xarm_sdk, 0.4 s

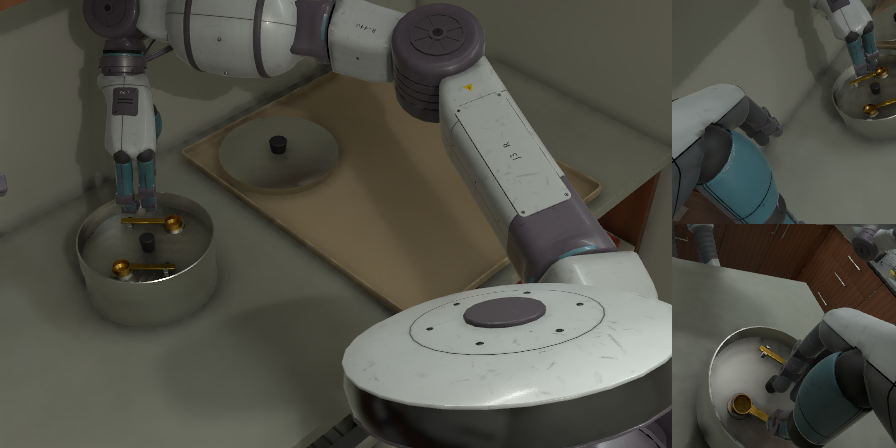R 820 -314 133, 0 0 -100, -52 85 0, 21, tips 21 37 153, 29 79 154, 5 78 154. L 806 6 264, 0 1 -100, -71 70 0, 119, tips 21 14 152, 30 -130 154, 6 -130 154. Base. Camera 23 497 1047, 38 -64 -66, -86 -51 0
right.set_servo_cartesian([820.3, -313.7, 132.9, -179.8, 0.2, -148.6])
right.set_gripper_position(148)
right.move_thumb(21.3, 37.5, 153.2)
right.move_index(29.4, 79.0, 154.5)
right.move_middle(5.3, 78.2, 154.3)
left.set_servo_cartesian([806.2, 6.2, 263.7, 179.8, 0.2, -134.8])
left.set_gripper_position(850)
left.move_thumb(21.4, 13.5, 151.9)
left.move_index(29.9, -129.6, 153.6)
left.move_middle(5.8, -130.1, 154.5)
base.move(0.0, 0.0, 0.0)

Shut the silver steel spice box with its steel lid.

right.set_servo_cartesian([818.8, -317.2, 133.1, -179.8, 0.2, -150.1])
right.set_gripper_position(202)
right.move_thumb(21.4, 32.5, 153.2)
right.move_index(29.4, 84.0, 154.5)
right.move_middle(6.3, 84.2, 154.2)
left.set_servo_cartesian([806.0, 6.2, 264.0, 179.8, 0.2, -134.7])
base.move(0.0, -0.2, 0.0)
